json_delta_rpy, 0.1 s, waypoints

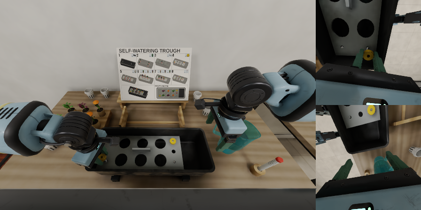R 350 -203 1041, 0 0 -100, 100 0 0, 99. L 304 219 940, 0 1 -100, -98 21 0, 28. Base. Head 0 46. Camera 137 0 1408, 70 0 -72, 0 -100 0

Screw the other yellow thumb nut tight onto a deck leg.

{"right": {"position": {"x": 0.2, "y": -0.1, "z": 0.5}, "rotation": {"roll": 0.0, "pitch": -0.1, "yaw": -0.2}}, "left": {"position": {"x": 0.7, "y": -0.4, "z": -13.4}, "rotation": {"roll": -0.5, "pitch": -0.1, "yaw": 0.0}, "grip": 0.00}, "base": {"forward": 0.0, "left": -0.1, "turn_left": 0.0}, "head": {"pan": 0.0, "tilt": 0.6}}
